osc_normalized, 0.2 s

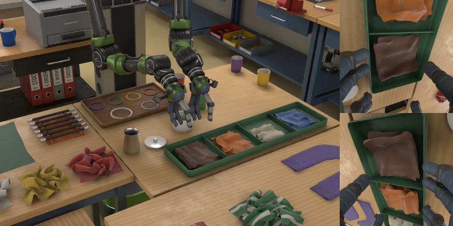R 673 -120 127, 41 10 -91, -91 4 -41, 70, tips 0 -44 146, 12 43 147, -12 43 147. L 672 -31 128, 41 -10 -91, 91 2 41, 71, tips 0 45 146, 12 -43 147, -12 -43 147. Base. Camera 1868 -916 1003, -74 45 -50, 52 86 1

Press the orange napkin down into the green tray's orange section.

[0.102, 0.121, 0.047, -0.005, -0.060, 0.007, -0.82, 0.000, -0.088, 0.002, 0.000, 0.070, 0.003, 0.000, 0.089, 0.003, 0.095, 0.135, 0.039, -0.032, -0.055, 0.015, -0.86, 0.000, 0.088, 0.002, 0.000, -0.081, 0.004, 0.000, -0.082, 0.003, 0.000, 0.000, 0.000]
